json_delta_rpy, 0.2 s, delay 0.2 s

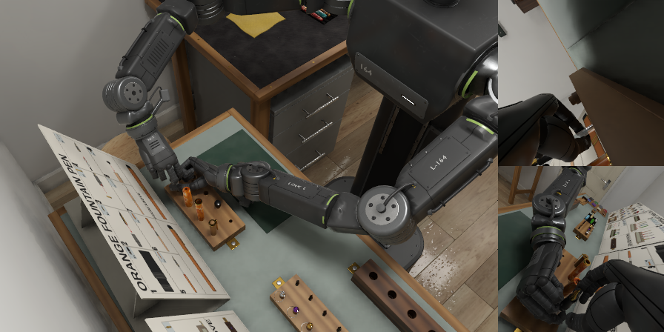R 569 -199 105, -6 0 -100, 6 100 -1, 20, tips 12 23 104, 19 55 105, 5 55 105, -8 34 55, -18 33 48. L 571 -199 49, 94 -25 -24, 26 97 0, 0, tips 13 -37 103, 14 -42 104, 6 -37 53, -8 -36 47, -18 -35 43. Base. Camera 791 344 917, -37 -45 -81, -78 63 0

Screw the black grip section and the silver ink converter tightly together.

{"right": {"grip": 0.25, "little": {"little_x": 0.9, "little_y": 0.0, "little_z": 0.7}}, "left": {"grip": 0.04, "thumb": {"thumb_x": -0.2, "thumb_y": 3.5, "thumb_z": 0.3}, "index": {"index_x": -0.2, "index_y": -3.7, "index_z": 0.3}, "middle": {"middle_x": 0.0, "middle_y": 2.0, "middle_z": 3.4}, "ring": {"ring_x": 0.0, "ring_y": 1.2, "ring_z": 1.2}, "little": {"little_x": -0.1, "little_y": 0.5, "little_z": 3.3}}}
